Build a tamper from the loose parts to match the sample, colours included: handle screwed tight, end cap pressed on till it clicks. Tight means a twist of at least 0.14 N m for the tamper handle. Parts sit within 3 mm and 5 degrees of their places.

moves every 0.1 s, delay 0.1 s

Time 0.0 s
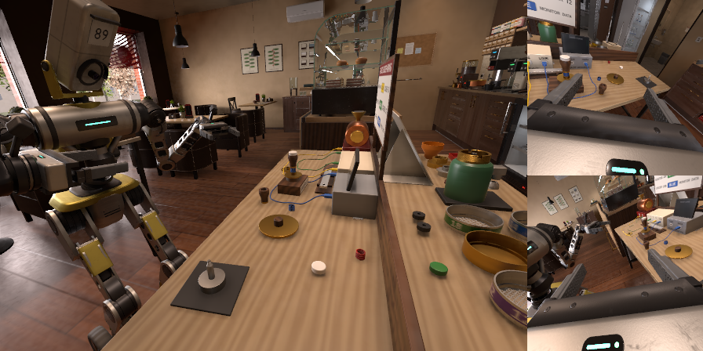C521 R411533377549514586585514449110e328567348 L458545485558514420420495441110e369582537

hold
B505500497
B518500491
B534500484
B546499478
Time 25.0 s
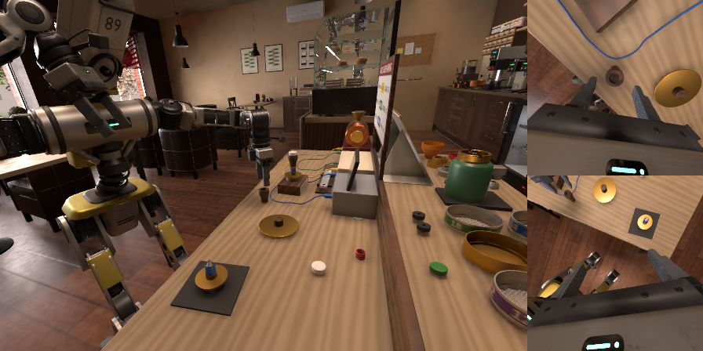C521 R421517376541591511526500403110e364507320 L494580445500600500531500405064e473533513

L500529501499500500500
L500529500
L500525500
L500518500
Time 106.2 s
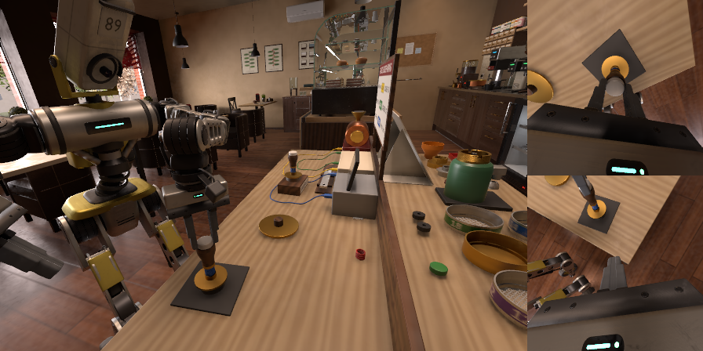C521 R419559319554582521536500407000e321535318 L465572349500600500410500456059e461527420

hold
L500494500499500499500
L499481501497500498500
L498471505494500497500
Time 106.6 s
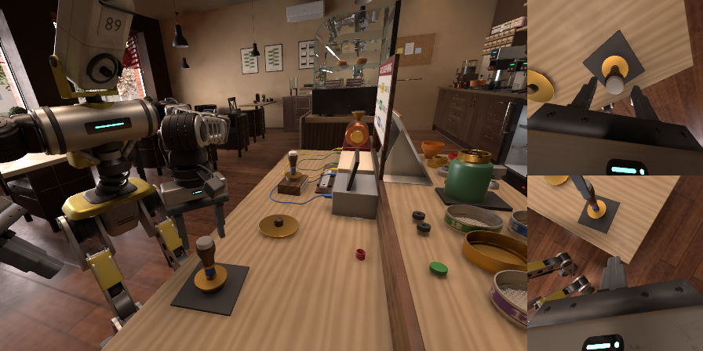C521 R419559319554582521536500407000e321535318 L465568349501600498410500456060e462525422

L495469511489500494500e521500525
L493471517486500492500e525505535
L491473521485500492500
L489476522486500493500
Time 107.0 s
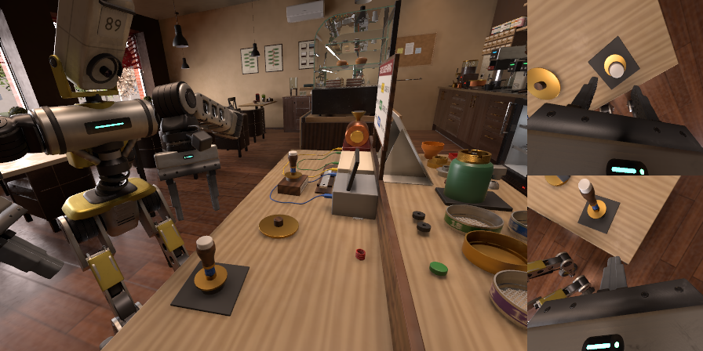C521 R419559319554582521536500407000e321535318 L462555356511597478410500456060e473525434

L489481521489500494500
L493487515493500496500
L497495506497500499500
hold
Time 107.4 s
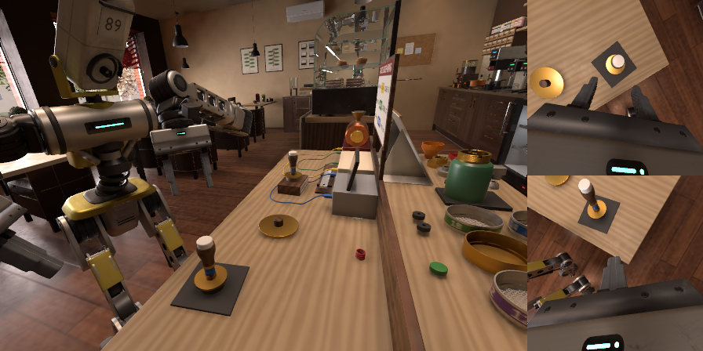C521 R418559319554582521536500407000e321535318 L459549363517593466410500456060e477526442

hold
L500500500
hold
hold
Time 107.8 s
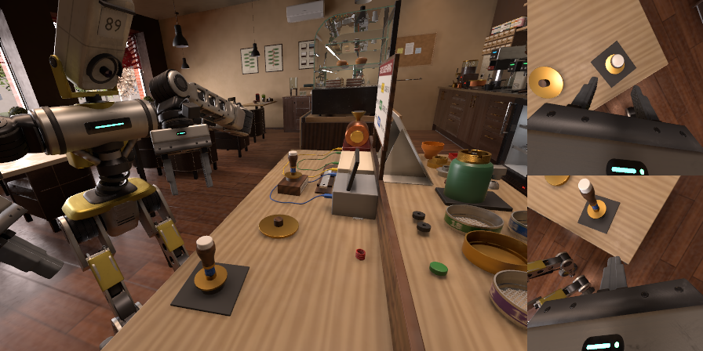C521 R418559319554582521536500407000e321535318 L459549363516593466410500456060e477526442

hold
hold
hold
hold
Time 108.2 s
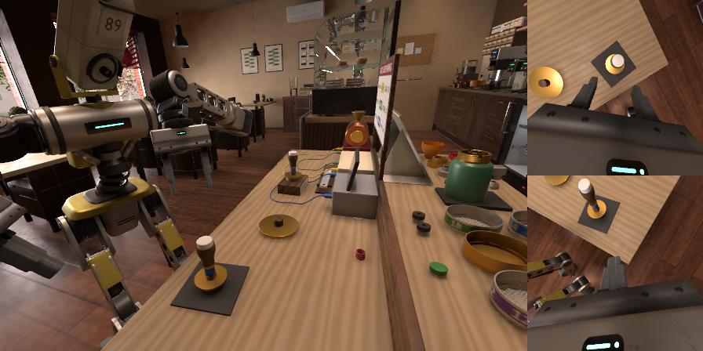C521 R419559319554582521536500407000e321535318 L459549363516593466410500456060e477526442

hold
hold
hold
hold
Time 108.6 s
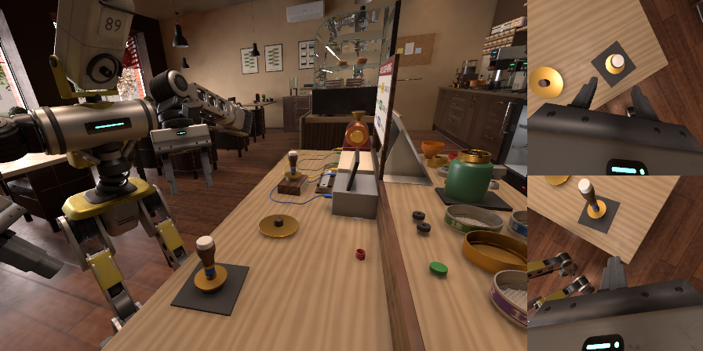C521 R419559319554582521536500407000e321535318 L459549363516593466410500456060e477526442

done
